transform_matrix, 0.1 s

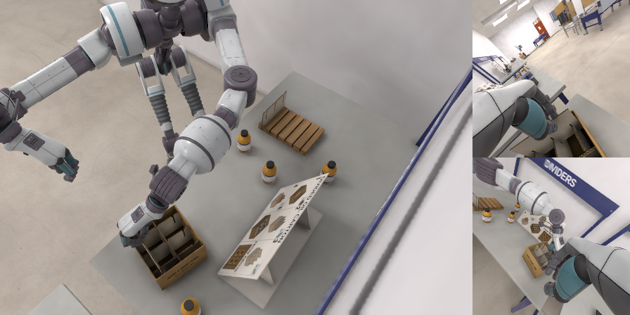R 619 -521 375, 0 -1 -100, 76 64 -1, 14, tips 22 41 153, 34 75 155, 9 75 154. L 813 -404 179, 4 -8 -100, -14 99 -8, 0, tips 22 -49 153, 34 -68 154, 9 -67 155. Base. Camera 1318 -330 1213, -51 27 -82, 46 89 1
right matrix: -0.645 0.764 -0.005 0.619 0.764 0.645 -0.006 -0.521 -0.001 -0.008 -1.000 0.375; gripper: 0.014; thumb: 0.022 0.041 0.153; index: 0.034 0.075 0.155; middle: 0.009 0.075 0.154
left matrix: -0.989 -0.138 0.043 0.813 -0.141 0.987 -0.075 -0.404 -0.032 -0.081 -0.996 0.179; gripper: 0.000; thumb: 0.022 -0.049 0.153; index: 0.034 -0.068 0.154; middle: 0.009 -0.067 0.155
base: 0.000 0.000 0.000

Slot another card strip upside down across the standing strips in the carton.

right matrix: -0.645 0.764 -0.005 0.619 0.764 0.645 -0.006 -0.521 -0.001 -0.007 -1.000 0.375; thumb: 0.022 0.040 0.153; index: 0.034 0.076 0.155; middle: 0.009 0.074 0.154
left matrix: -0.991 -0.131 0.030 0.812 -0.133 0.988 -0.078 -0.403 -0.019 -0.081 -0.997 0.173; thumb: 0.026 -0.069 0.145; index: 0.032 -0.059 0.150; middle: 0.008 -0.057 0.150
